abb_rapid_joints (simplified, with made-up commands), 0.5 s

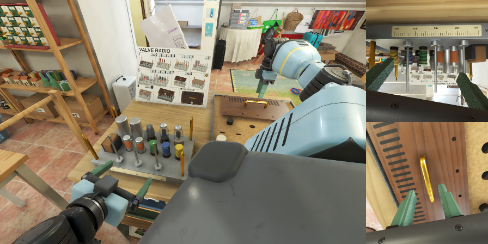R joints -40 83 77 49 80 -97 -73, 233 -834 956, 0 0 -100, -42 91 0, 40. L joints 106 14 -99 117 -157 40 -130, 411 -170 955, 33 -83 -45, 94 26 20, 110. Torso joints 413. Base. Head -55 40. Camera 159 -70 1329, 44 -63 -64, -82 -57 0
T_ROB_R: MoveAbsJ [-39.5,82.7,77.2,49.1,80.1,-96.7,-73.1], v10, fine, tool0;
T_ROB_R: g_MoveTo 39.6;
T_ROB_L: MoveAbsJ [106.4,14.5,-98.6,116.6,-156.8,39.6,-129.5], v10, fine, tool0;
T_ROB_L: g_MoveTo 110.0;
Set_torso [412.7];
Set_base [0.0,0.0,0.0];
Set_head [-55.0,39.9];

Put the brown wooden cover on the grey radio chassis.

T_ROB_R: MoveAbsJ [-38.6,81.7,72.8,50.6,82.7,-93.4,-72.0], v60, fine, tool0;
T_ROB_L: MoveAbsJ [108.0,14.5,-98.0,117.4,-155.6,40.3,-129.6], v20, fine, tool0;
Set_torso [405.0];
Set_base [0.1,0.0,0.0];
Set_head [-54.9,39.9];
